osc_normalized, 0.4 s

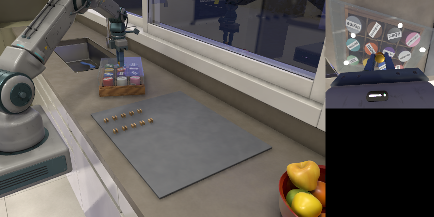R 589 377 115, 1 1 -100, -14 -99 -1, 27. Base. Camera 12 -847 563, 49 74 -46, 83 -56 0

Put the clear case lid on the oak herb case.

[0.001, -0.001, -0.040, 0.000, 0.000, 0.000, 0.71, 0.000, 0.000, 0.000]
